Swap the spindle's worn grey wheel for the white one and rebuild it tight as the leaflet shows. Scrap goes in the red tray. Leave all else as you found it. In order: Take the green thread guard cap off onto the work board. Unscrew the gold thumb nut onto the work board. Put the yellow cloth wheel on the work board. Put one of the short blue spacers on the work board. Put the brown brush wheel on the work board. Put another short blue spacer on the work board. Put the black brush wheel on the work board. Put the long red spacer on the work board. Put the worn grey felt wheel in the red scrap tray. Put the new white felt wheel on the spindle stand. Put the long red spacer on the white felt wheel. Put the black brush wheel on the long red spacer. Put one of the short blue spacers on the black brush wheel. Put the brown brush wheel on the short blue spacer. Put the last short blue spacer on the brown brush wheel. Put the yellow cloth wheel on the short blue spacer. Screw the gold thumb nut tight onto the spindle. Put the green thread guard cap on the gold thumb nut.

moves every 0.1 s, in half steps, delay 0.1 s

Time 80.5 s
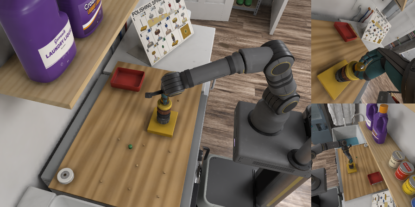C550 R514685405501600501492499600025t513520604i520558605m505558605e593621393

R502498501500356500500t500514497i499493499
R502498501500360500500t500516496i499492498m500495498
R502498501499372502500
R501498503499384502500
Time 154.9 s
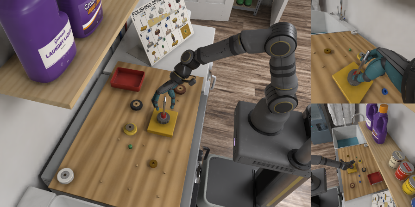C550 R513702407503591458400499491045t513510605i520568606m506567605e599617408

R502564501t500506499i500496499m500496499
R501538503t500501500i500500499m499500500
Ri500501500m500501500
hold
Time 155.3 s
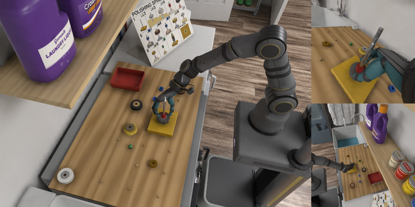C550 R513712407503591458400499491040t513513604i520565605m505566605e593620409

R500504500
hold
hold
R500502500t500503500i500497500m500498501
Rt500509500i500492500m500492501
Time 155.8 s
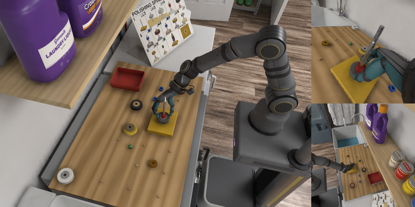C550 R513712407503591458400499491043t513511605i520567605m506566605e592620409

Rt500512500i500488500m500489501
Rt500512500i500488500m499488500
Rt500502499i500498499m499498499
Rt501507498i499497499m499496498
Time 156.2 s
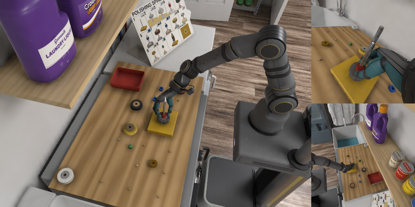C550 R513712407502591458400499491020t513523605i520555606m506557606e593620409

Rt501511497i499495499m499493498
Rt501513497i499493499m499492499
R501500503m500493498
R501488503i499494498m500493498
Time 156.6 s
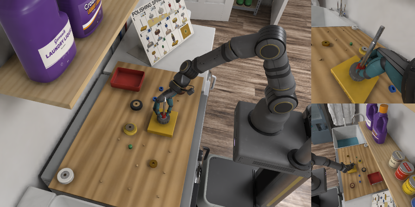C550 R513712407503591458400499491016t513527604i520554605m505556605e592620409

R501472503t501510497
R499440502t500509498m500495499
R500414500t500507498i500496499m500496499
R500394500
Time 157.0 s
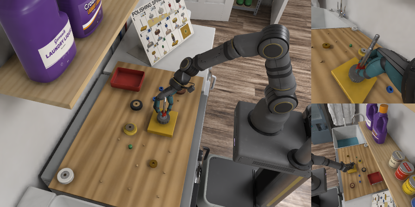C550 R513707407503591458400499491015t513526604i519553605m506555605e594619408

R500382500
R500380500
R502382501
R502402501
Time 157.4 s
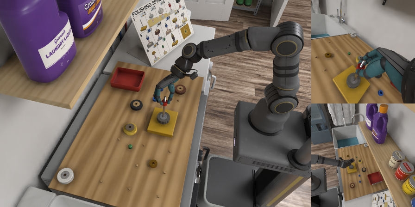C550 R513689407503591458400499491015t513526604i520553605m506555605e603616407

R501424503
R501454503
R499476502
hold
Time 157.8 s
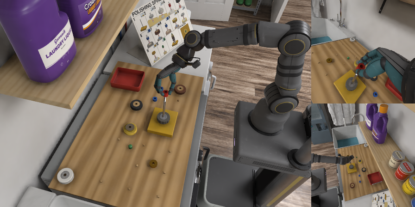C550 R513677407503591458400499491015t513526604i520553605m506555605e608614406

hold
hold
hold
R505500521502504501500
R511502543504508500500
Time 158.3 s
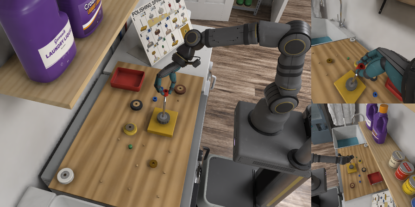C550 R513677407503591458400499491015t513526604i520553605m506555605e608614406

R521514578509516500500
R531530604511524501500
R536558616513528501500
R536586613513530501500
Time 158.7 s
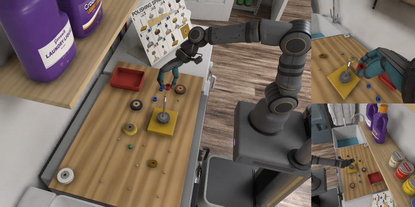C550 R516679419499593462400499500015t513526604i520553605m506555605e610614407

R530616594511522501500
R526636574t500509497m499494498
R519650552t500511497i499496499
R514652537
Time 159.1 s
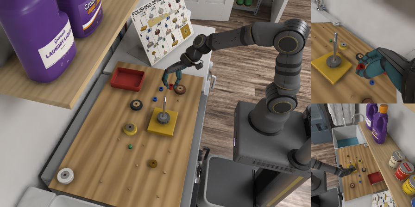C550 R521697433494594467401498511014t513527604i520553605m505555605e607615410

R508642523t500512497i499495499m500493498
R505622512e426538526
R503592506
R501562503
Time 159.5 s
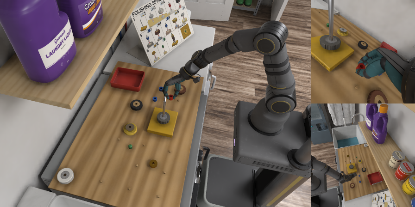C550 R522719437494594467401498512014t513527604i520552605m505555605e594620415

R500534500t500509497i499496499
Rt500507498i500497499m500495498
hold
hold
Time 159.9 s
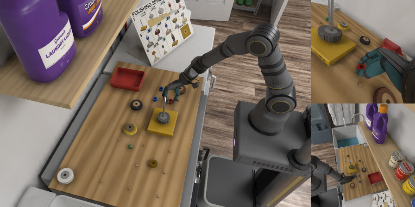C550 R522725437494594468401498512014t513526604i520552605m505554605e589623416

hold
R500500500500498500500t500504499i499499500m500497499
R500500500500496500500t499500500i499500500m500500501
R499498502t500499500i500501500m500501500
R497492501500496500500t500498500i500502500m500502500
R497476501t500498500i500502500m500503500
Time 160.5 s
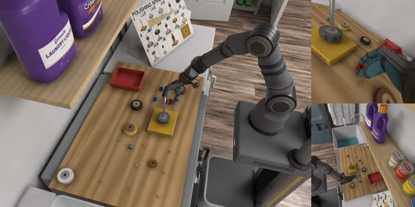C550 R522725437494594468401498510016t513525605i520553605m505555606e589623417

R497450501t500497500i500503500m500503500
R498412499t500492500i500508500m500508500
R497376494t500486500i500514500m500512500
R494348483t500483500i500518500m500516500
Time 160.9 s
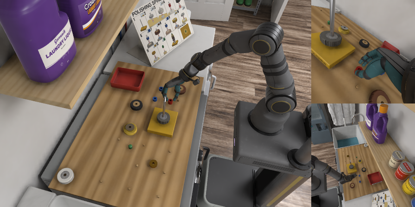C550 R522718437495595468400497509024t513521605i520557605m505559606e593621415

R489334466498498499500t500481500i500519500m500518500
R484336443496492498500t500486500m500512500
R477348418492486498500
R468378393489480496500
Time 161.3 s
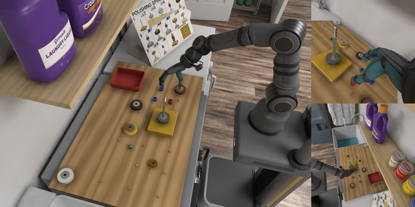C550 R521697433495594467400497509060t513504605i520576605m506577606e606615410

R461410380486476497500i500501500
R463446386486476497500
R469472407489480499500
R480488441
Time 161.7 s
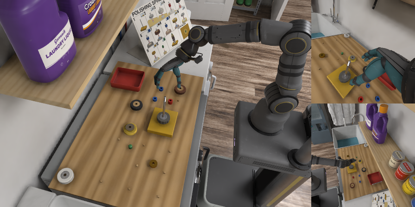C550 R515677415501592461400499496070t513498605i520581605m506580606e609614407

R490494469496494500500
hold
hold
hold
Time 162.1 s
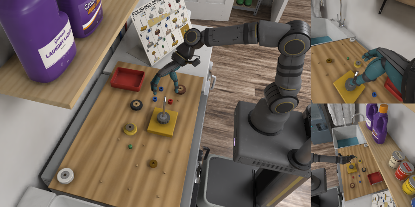C550 R513676407503591459400500491070t513498605i520581605m506580606e608614406

hold
R501520503
R500542504
R498574504
R498602504
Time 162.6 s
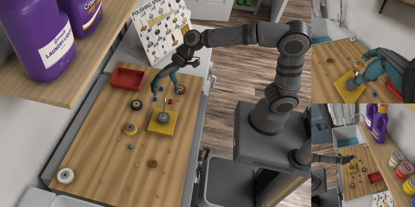C550 R513678407503591458400500491070t513498605i520581605m506580606e607615406

R497626501
R498638499
R500636500
R501626503
